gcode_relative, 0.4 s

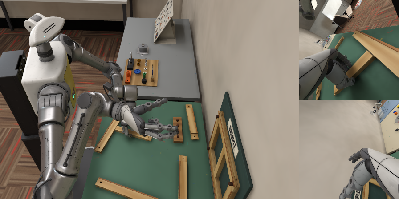R 479 -530 575, 99 -1 12, 0 -100 -10, 104, tips 9 -10 133, 26 112 135, 7 113 135, -11 43 71. L 399 -128 20, 22 -21 -95, 54 84 -6, 28, tips 15 -28 134, 26 -73 136, 7 -73 135, -11 -47 60. Base. Camera 313 -1030 1137, 15 71 -69, 98 -20 1

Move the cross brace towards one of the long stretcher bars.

T2 G91 G1 X7.1 Y12.6 Z44.5 A0.1 B0.1 C2.7 S39.1
T2 M100 (thumb) -1.3 7.7 -0.1
T2 M100 (index) 0.1 -7.1 0.2
T2 M100 (middle) 0.1 -7.1 0.2
T2 M100 (ring) 0.0 1.0 2.5
